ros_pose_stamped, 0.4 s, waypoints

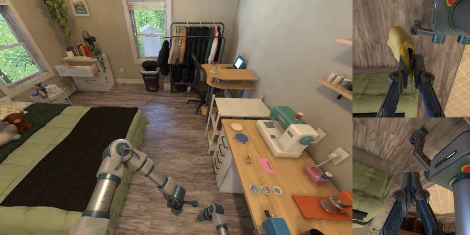R 335 -113 581, -6 45 -89, -85 -50 -19, 0. L 309 23 833, -3 -1 -100, -100 0 3, 7. Base. Head 5 40. Camera 87 6 1699, 76 7 -65, 9 -100 0
right_pose: {position: {x: 0.3345, y: -0.1131, z: 0.5809}, orientation: {x: -0.854, y: 0.466, z: 0.139, w: 0.186}}
right_gripper: {position: 0.0000}
left_pose: {position: {x: 0.3087, y: 0.0227, z: 0.8331}, orientation: {x: 0.708, y: -0.706, z: -0.010, w: 0.015}}
left_gripper: {position: 0.0070}
base: {forward: 0.0000, left: 0.0000, turn_left: 0.000}
head: {pan: 0.086, tilt: 0.698}

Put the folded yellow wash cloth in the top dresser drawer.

right_pose: {position: {x: 0.3343, y: -0.1132, z: 0.5812}, orientation: {x: -0.855, y: 0.465, z: 0.138, w: 0.186}}
left_pose: {position: {x: 0.3082, y: 0.0228, z: 0.8333}, orientation: {x: 0.709, y: -0.705, z: -0.009, w: 0.015}}
left_gripper: {position: 0.0050}
base: {forward: 0.1065, left: 0.0000, turn_left: 0.001}
